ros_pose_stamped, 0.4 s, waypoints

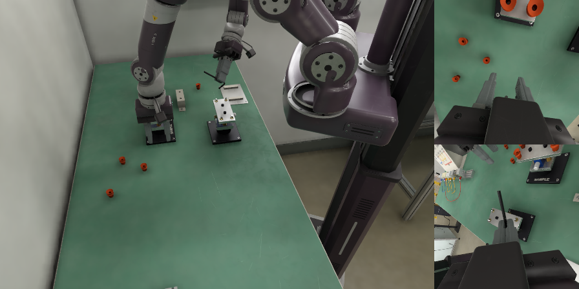R 379 -72 990, 0 79 -61, 78 -39 -50, 4. L 465 219 947, 0 0 -100, -86 -51 0, 40. Base. Camera 74 808 1554, 25 -69 -68, -94 -34 -1
right_pose: {position: {x: 0.3789, y: -0.0723, z: 0.9897}, orientation: {x: -0.810, y: -0.384, z: -0.192, w: 0.399}}
right_gripper: {position: 0.0042}
left_pose: {position: {x: 0.4648, y: 0.2188, z: 0.9474}, orientation: {x: -0.868, y: 0.497, z: -0.002, w: 0.001}}
left_gripper: {position: 0.0397}
base: {forward: 0.0000, left: 0.0000, turn_left: 0.000}

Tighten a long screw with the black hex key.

right_pose: {position: {x: 0.3793, y: -0.0498, z: 0.9921}, orientation: {x: -0.828, y: -0.309, z: -0.101, w: 0.457}}
right_gripper: {position: 0.0000}
left_pose: {position: {x: 0.4648, y: 0.2186, z: 0.9474}, orientation: {x: -0.868, y: 0.497, z: -0.002, w: 0.001}}
base: {forward: 0.0001, left: -0.0001, turn_left: 0.000}
